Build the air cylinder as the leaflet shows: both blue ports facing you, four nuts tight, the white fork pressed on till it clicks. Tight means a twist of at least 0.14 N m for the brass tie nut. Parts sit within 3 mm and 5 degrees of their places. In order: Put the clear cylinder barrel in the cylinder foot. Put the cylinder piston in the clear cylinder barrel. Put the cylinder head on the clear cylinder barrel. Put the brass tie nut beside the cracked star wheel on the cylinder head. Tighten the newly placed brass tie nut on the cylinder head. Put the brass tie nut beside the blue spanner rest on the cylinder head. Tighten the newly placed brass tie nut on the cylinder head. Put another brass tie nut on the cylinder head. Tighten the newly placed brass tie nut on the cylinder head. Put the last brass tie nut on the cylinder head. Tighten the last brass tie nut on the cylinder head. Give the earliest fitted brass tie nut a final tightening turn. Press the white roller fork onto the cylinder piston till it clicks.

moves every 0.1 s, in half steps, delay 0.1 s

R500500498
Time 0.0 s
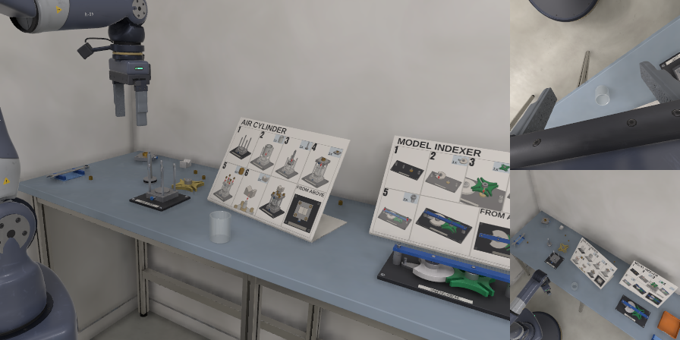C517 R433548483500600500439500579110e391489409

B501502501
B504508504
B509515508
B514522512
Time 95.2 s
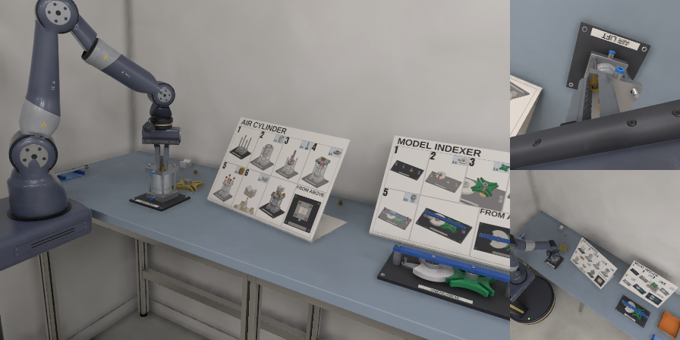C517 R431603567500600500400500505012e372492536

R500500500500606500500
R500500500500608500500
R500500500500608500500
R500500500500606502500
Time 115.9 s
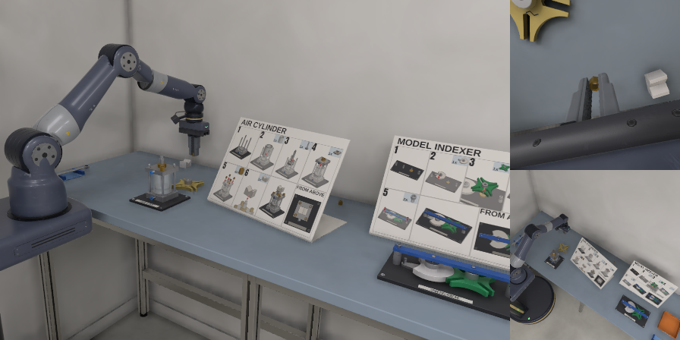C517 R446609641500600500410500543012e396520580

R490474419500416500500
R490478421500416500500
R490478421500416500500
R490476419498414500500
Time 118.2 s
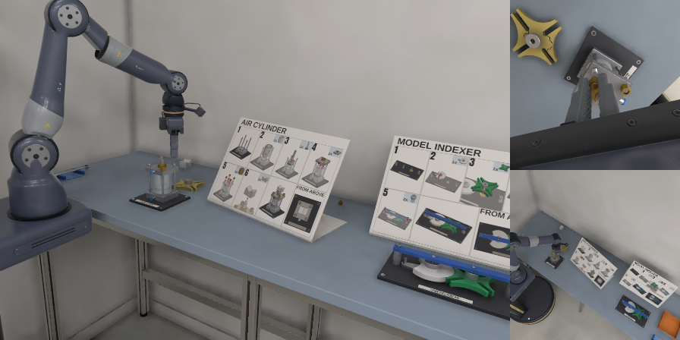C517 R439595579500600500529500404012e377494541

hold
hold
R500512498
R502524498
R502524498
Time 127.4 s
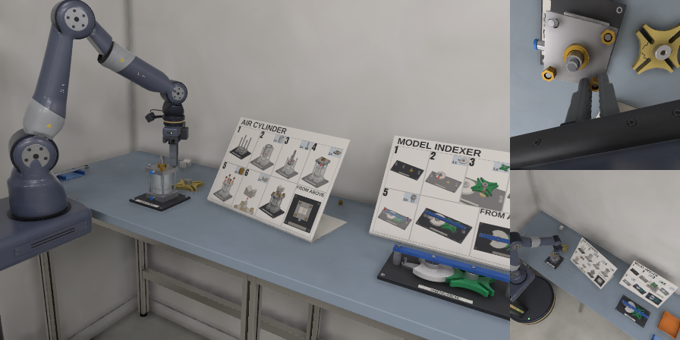C517 R439602579500600500512500599012e380495543

R502500500500608500500
R502500500500610500500
R502500498500608500500
R502500498500608500500
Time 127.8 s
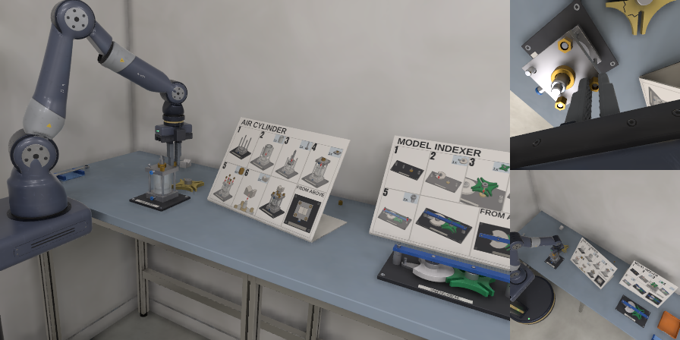C517 R439602579500600500581500559012e380495543

R502500498498610500500
R502500498498608500500
R500500498500606500500
R500500498500608500500
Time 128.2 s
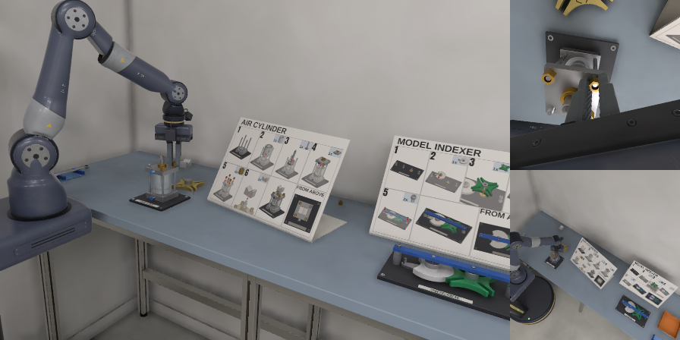C517 R439602579500600500598500480012e380495543

R500500498500602500510
R500500498500562500508
hold
R500500500500502500500
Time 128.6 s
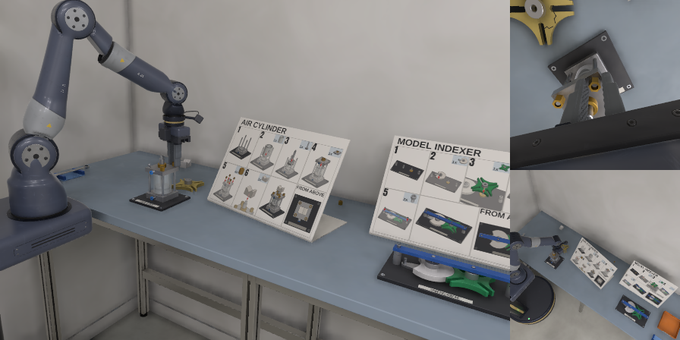C517 R439602579500600500570500429020e380495543

hold
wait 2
R498498498500454500500
R498498498500408500500
R500500500500394500500
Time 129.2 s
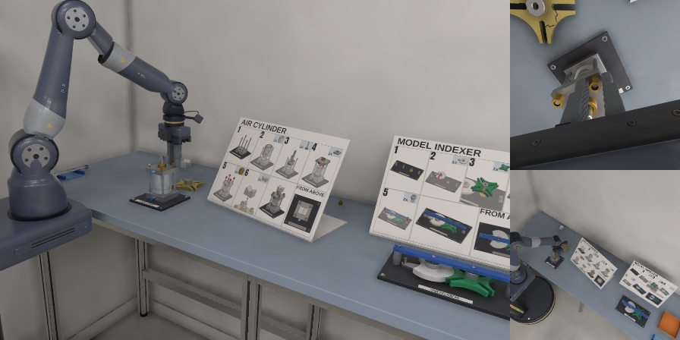C517 R439602579500600500574500432020e380495543

R500500500500394500500
R500500500500392500500
R500500498500392500500
R500500498500392500500
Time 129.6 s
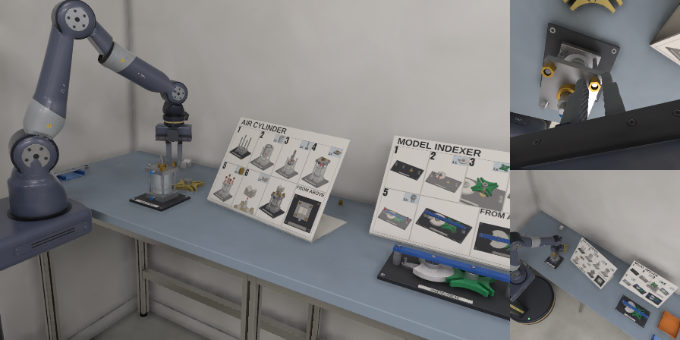C517 R439602579500600500600500507020e380495543

R500498500500390500500
R500498500502392500500
R500500498502394500500
R500500498500390500500
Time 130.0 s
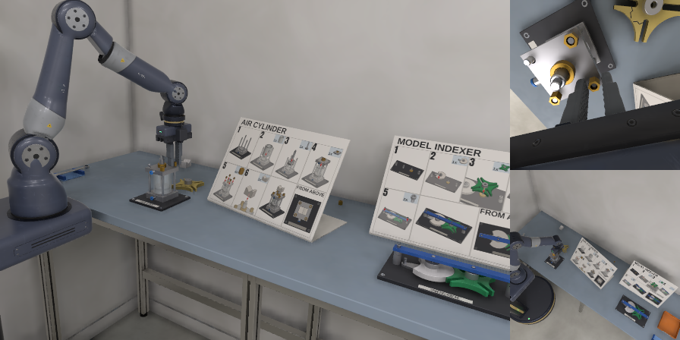C517 R439602579500600500563500578020e380495543

R498498500500390500500
R498498500500392500500
R500500498500392500500
R500500500500392500500
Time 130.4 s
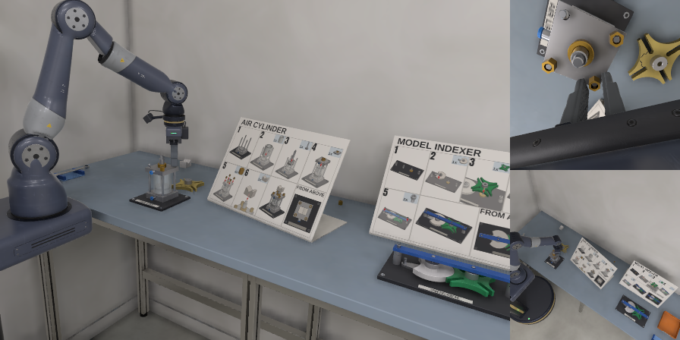C517 R439602579500600500474500597020e380495543

R500500500500392500500
R500500500500392500500
R500500498500390500500
R500498498500394500500
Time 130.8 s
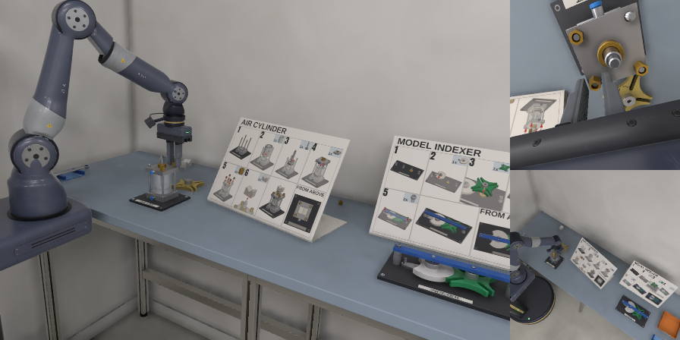C517 R439603579500600500411500546020e380495543

R498498498500394500500
R500500500502390500500
R500500500502392500500
R500498500500394500500
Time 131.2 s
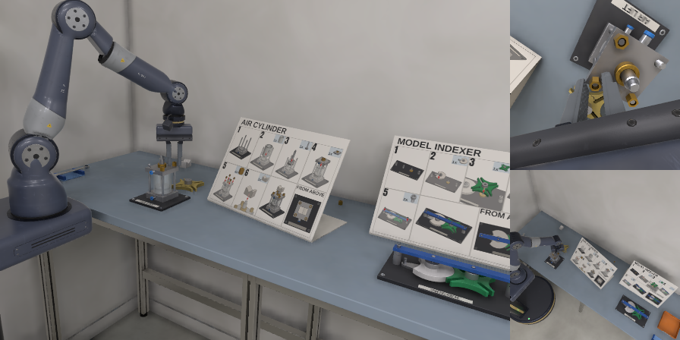C517 R439602579500600500403500476020e380495543

R498498498500392498500
R500500498500392500500
R500500498500398500480
R500500500500436500500
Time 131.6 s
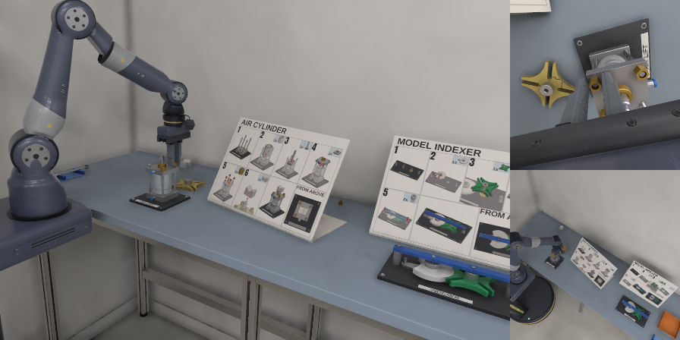C517 R439602579500600500461500408020e380495543

R498498500500476500500
hold
hold
hold
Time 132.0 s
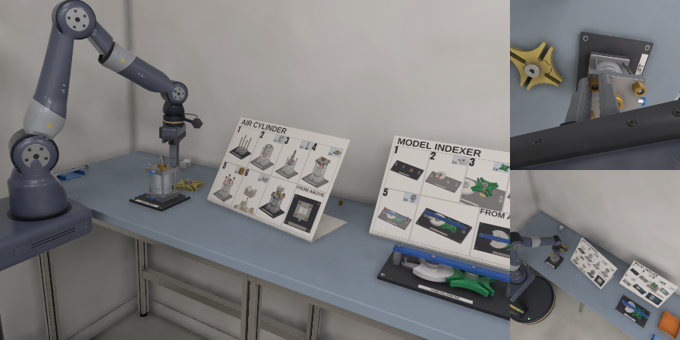C517 R439603579500600500489500401012e380495543

hold
R500498500500546500500
R500500500500592500500
R500500500500608500500
R500500500500608500500
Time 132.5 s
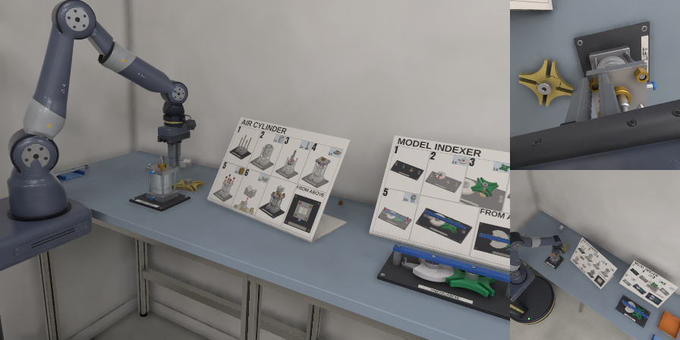C517 R439603579500600500448500415012e380495543

R500498500500610500500
R500498502500608500500
R500498502500608500500
R500498502500608500500
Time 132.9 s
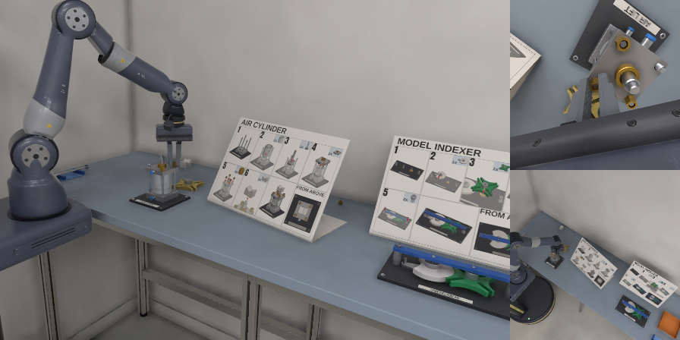C517 R439603579500600500404500472012e380495543

R500498502500610500500
R502498502500610500500
R502500502500610500500
R502500500500610500500
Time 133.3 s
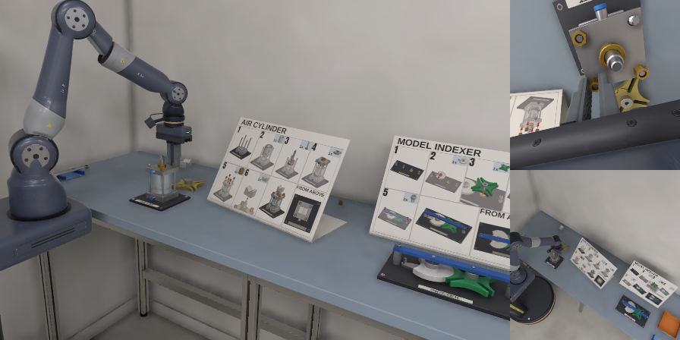C517 R439603579500600500420500560012e380495543

R502500500500608500500
R502500500500608500500
R502500500500608500500
R502500500500608500500
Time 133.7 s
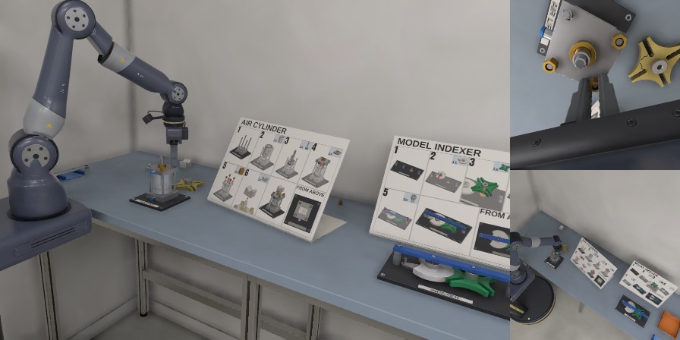C517 R438603579500600500491500600012e380495543

R502500500500608500500
R502498500498608500500
R502498500498608500500
R502498498500608500500
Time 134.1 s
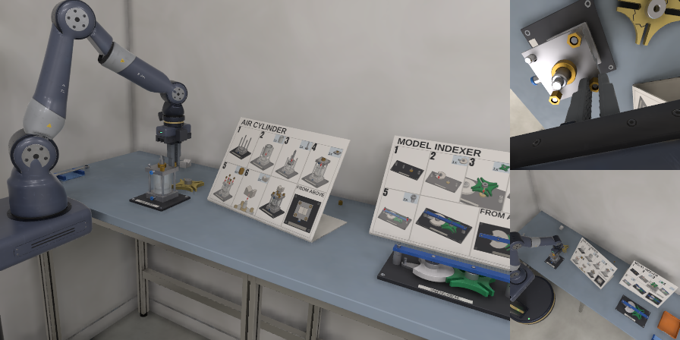C517 R439603579500600500559500580012e380495543

R502500498500610500500
R502500498500610500500
R502500498500608500500
R500500498498608500500
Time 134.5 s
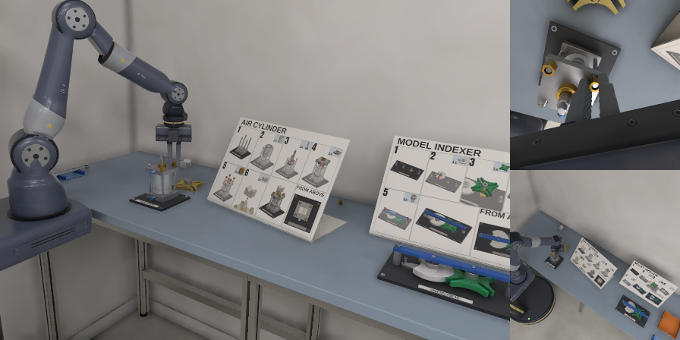C517 R439603579500600500599500511012e380495543

R500500498498608500500
R500500498500602500510
R500500498500562500508
R500498498498520500500
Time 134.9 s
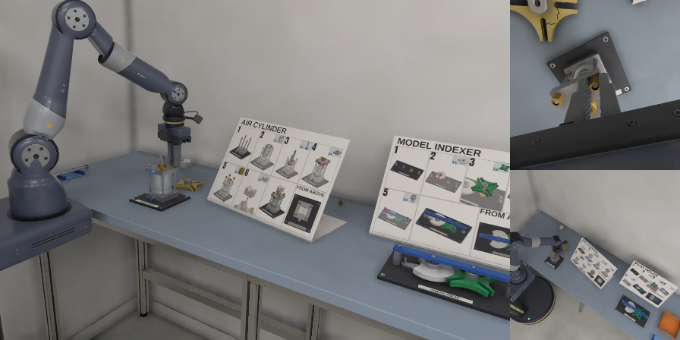C517 R439603579500600501573500431018e380495543

hold
R500500500500500500500
hold
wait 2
R498498500500454500500
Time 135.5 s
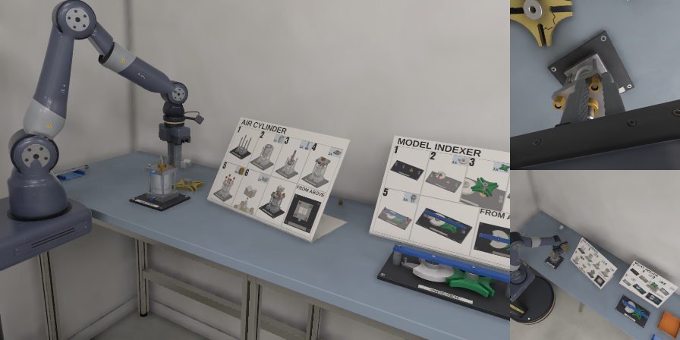C517 R439603579500600500570500429020e380495543

R498498500500408500500
R500500498500392500500
R500500498502394500500
R500500500502394500500
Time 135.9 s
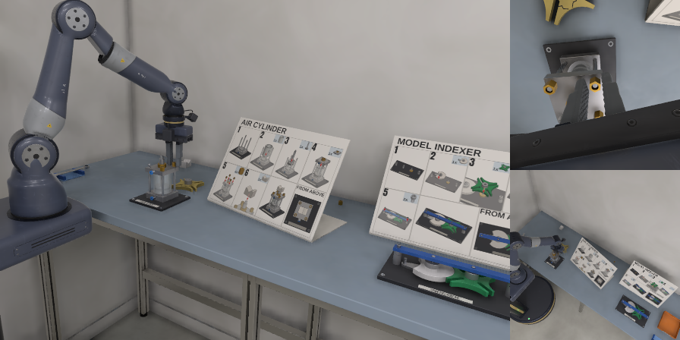C517 R439603579500600500594500466020e380495543

R500498500500394500500
R500500498500394500500
R498500498500390500500
R498500500500392500500
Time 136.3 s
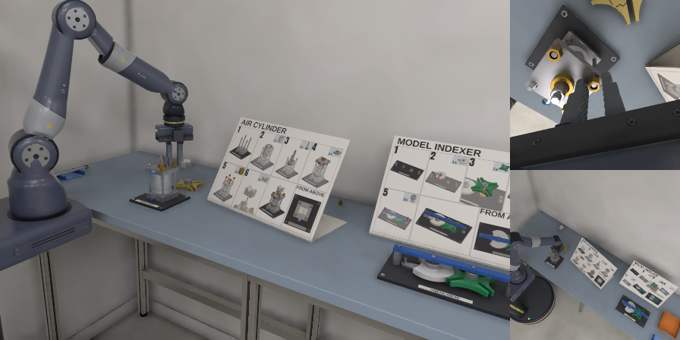C517 R439603579500600500584500554020e380495543

R500498500500394500500
R500498498500392500500
R500500498500394500500
R500500500500394500500
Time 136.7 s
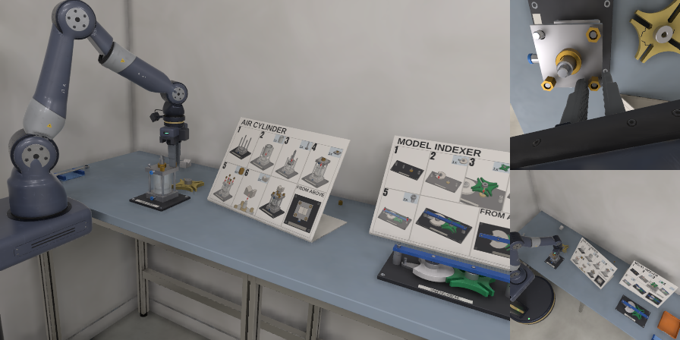C517 R439603579500600500516500599020e380495543

R500500500500394500500
R500498500500392500500
R498498498500392500500
R498500498500392500500
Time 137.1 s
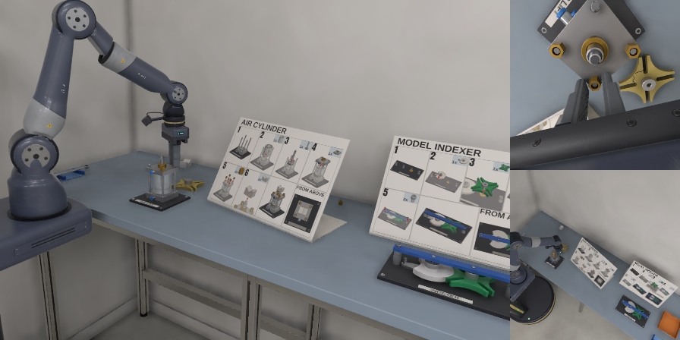C517 R439603579500600500440500580020e380495543

R500500500500394500500
R500500500500392500500
R500500500500394500500
R500498498500394500500
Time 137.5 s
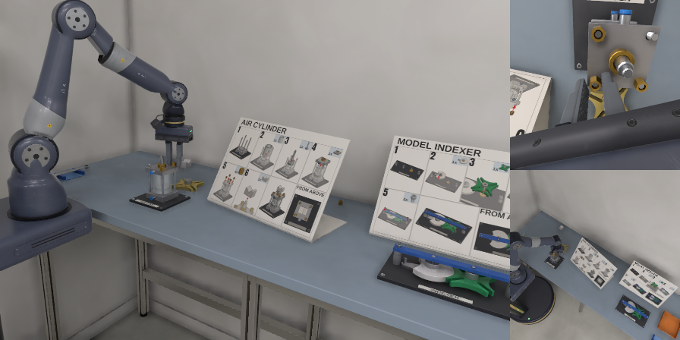C517 R439603579500600500400500510020e380495543

R500498498500394500500
R500500498500392500500
R500500500500392500500
R500500500500392500500
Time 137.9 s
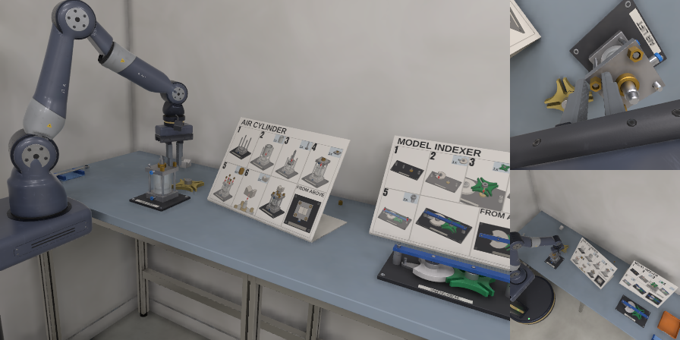C517 R439603579500600500425500434020e380495543

R498498500502400500480
R498498500502436500500
R500500498500476500500
hold
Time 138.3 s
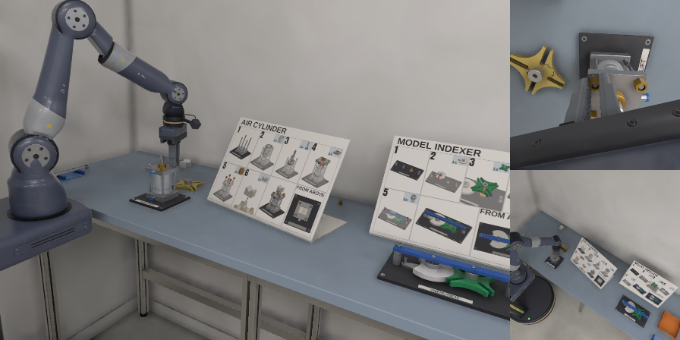C517 R439603579500600500482500402013e380495543

hold
hold
hold
R500500500500546500500
R500500500500592500500
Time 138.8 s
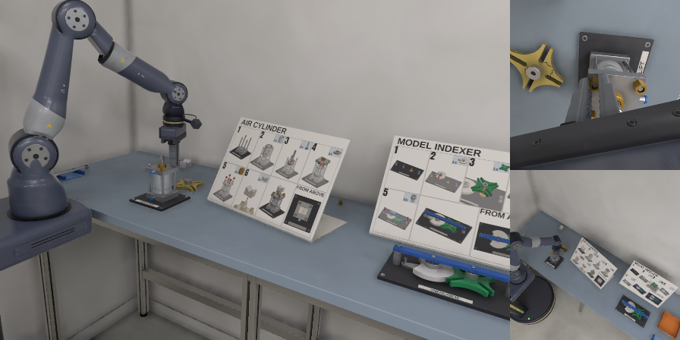C517 R439603579500600500480500402012e380495543

R500500500500608500500
R500500500500604500500
R500500500498608500500
R500500500498610500500
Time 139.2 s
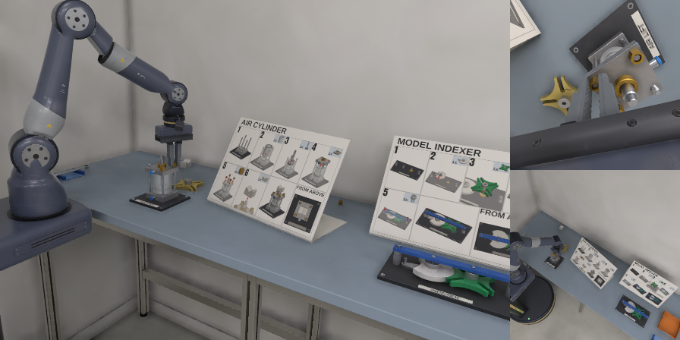C517 R439603579500600500422500438012e380495543

R500500500500608500500
R500500500500606500500
R500500500500606500500
R502500500500606500500
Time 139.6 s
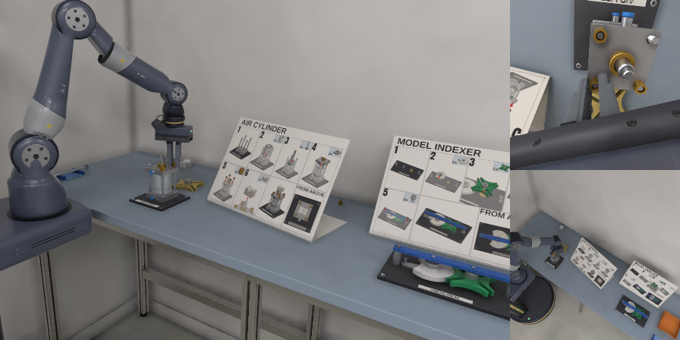C517 R439603579500600500401500516012e380495543

R502500500500608500500
R502500500500608500500
R500500500500606500500
R500500500500606500500
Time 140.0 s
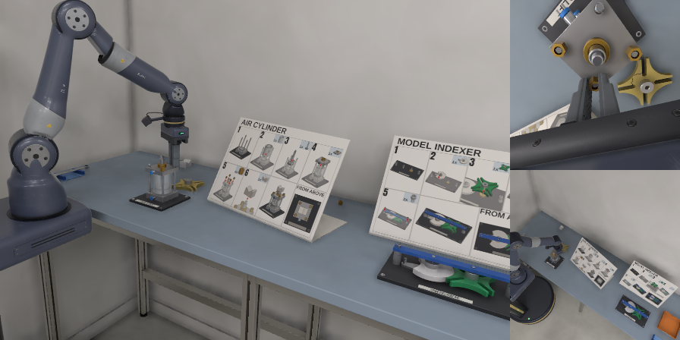C517 R439603579500600500453500588012e380495543

R500500500500608500500
R502500500500606500500
R502500500500606500500
R502500500500608500500
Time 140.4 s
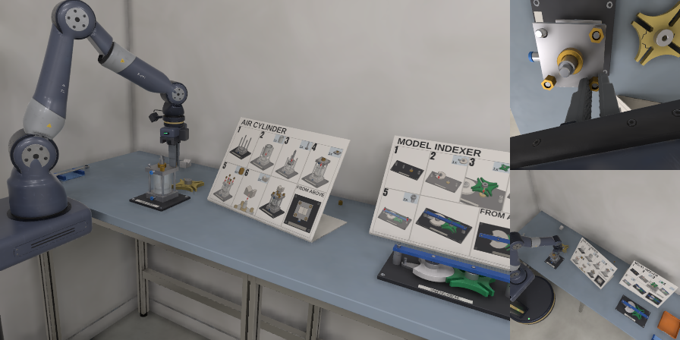C517 R439603579500600500523500597012e380495543

R500500500500610500500
R500500500500610500500
R500500500500608500500
R500500500500606500500
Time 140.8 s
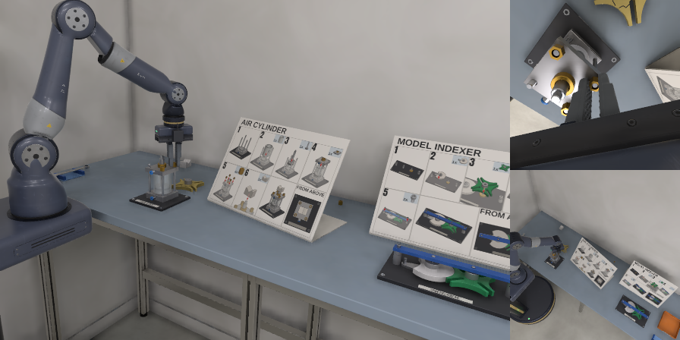C517 R439603579500600500592500540012e380495543

R500500500500608500500
R500500500500608500500
R500500500500608500500
R500500500500600502510
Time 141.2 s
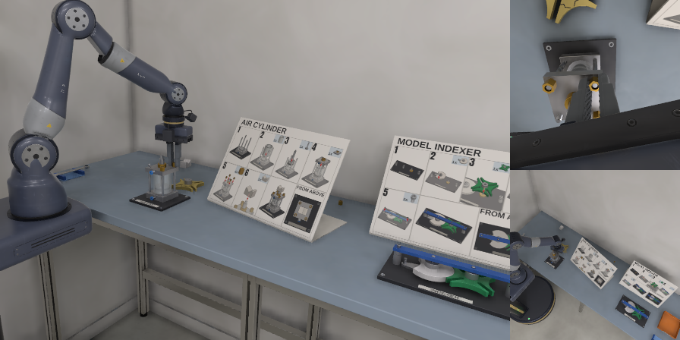C517 R439603579500600500595500470012e380495543

R500500500500562502508
R500500498500522500500
hold
hold
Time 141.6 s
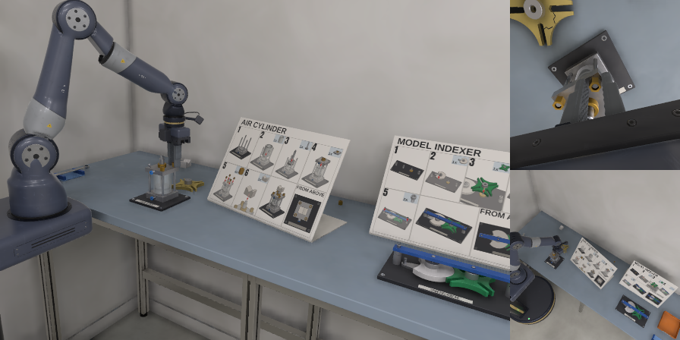C517 R439603579500600500570500429020e381495543

hold
R500498500500456500500
R500498500500414500500
R500500500500400500500
R500500500500400500500
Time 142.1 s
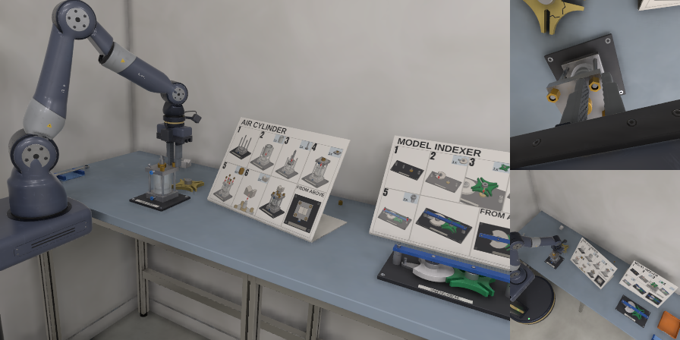C517 R439603579500600500589500455020e380495543

R500500498500400500500
R500500498502400500500
R500500500502398500500
R498498500500400500500
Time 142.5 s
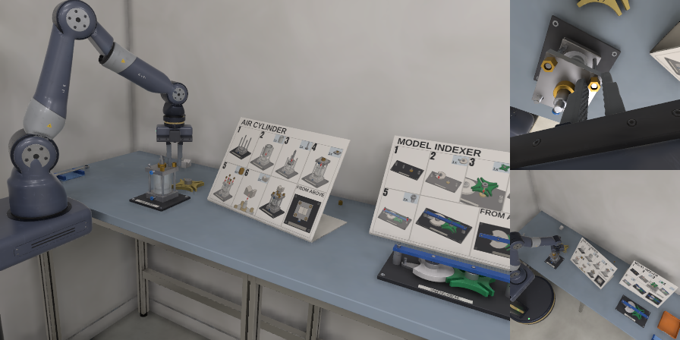C517 R439603579500600500595500530020e381495543

R498498498500400500500
R500500498500398500500
R500500500500398500500
R500500500502400500500
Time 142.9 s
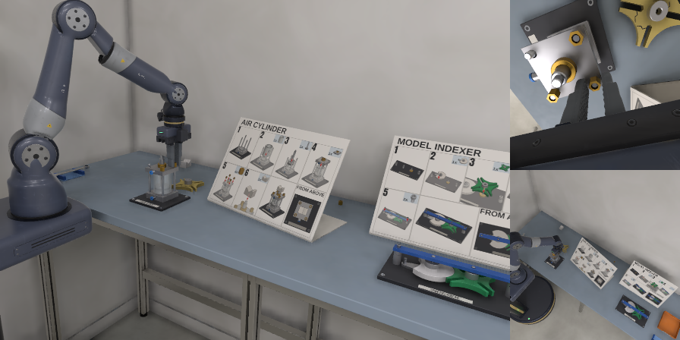C517 R439603579500600500547500588020e381495543

R500498498502398500500
R500498498500398500500
R498500500500398500500
R498500500500400500500
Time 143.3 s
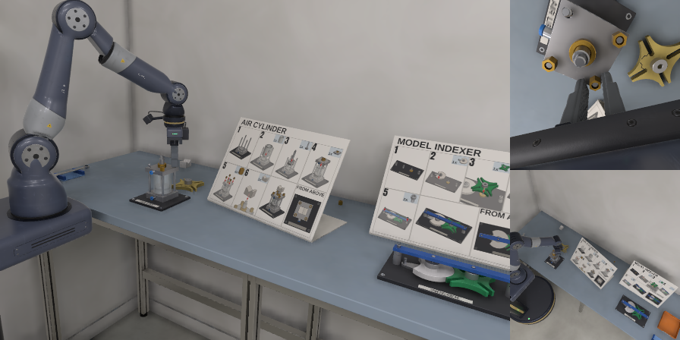C517 R439603579500600500471500596020e380495543

R500500500500400500500
R500500500500398500500
R500500498500400500500
R500498498500400500500
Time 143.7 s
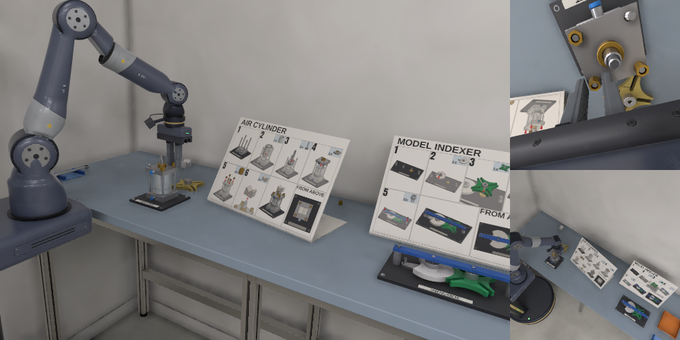C517 R439603579500600500412500548020e381495543

R500498498502398500500
R500500500502398500500
R500500500500398500500
R500498500500400498500
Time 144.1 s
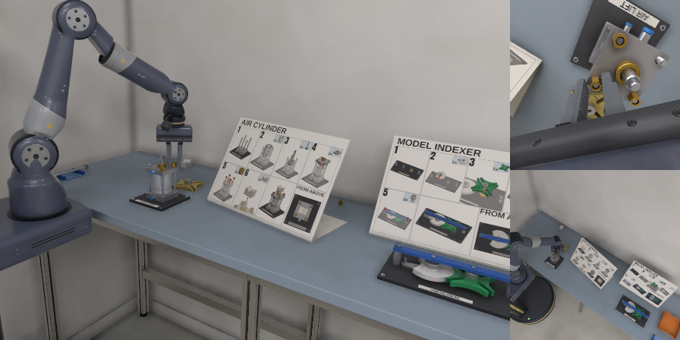C517 R439603579500600500402500482020e381495543

R498498498500400500500
R498500498500398500500
R500500500502400500500
R500500500502404500480
